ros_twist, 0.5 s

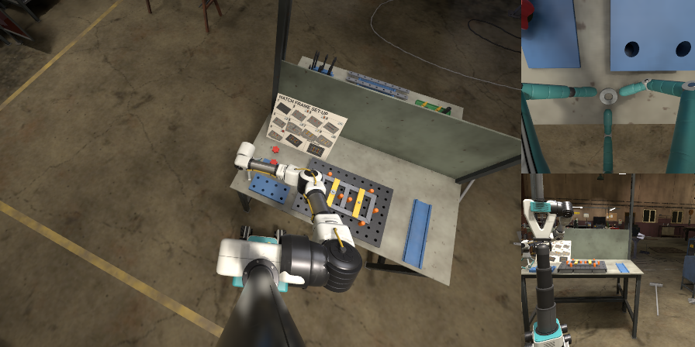R 510 128 804, 0 0 -100, -66 76 0, 42, tips 0 -27 167, 24 14 167, -24 13 168. Base. Camera 31 3 2042, 36 4 -93, 11 -99 0

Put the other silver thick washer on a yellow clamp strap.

twist: {linear: {x: -0.001, y: 0.000, z: -0.008}, angular: {x: 0.00, y: 0.00, z: 0.00}}
gripper: {position: 0.041}
thumb: {thumb_x: 0.000, thumb_y: 0.000, thumb_z: 0.000}
index: {index_x: 0.000, index_y: 0.000, index_z: 0.000}
middle: {middle_x: 0.000, middle_y: 0.000, middle_z: 0.000}
cmd_vel: {linear: {x: 0.000, y: 0.000}, angular: {z: 0.000}}
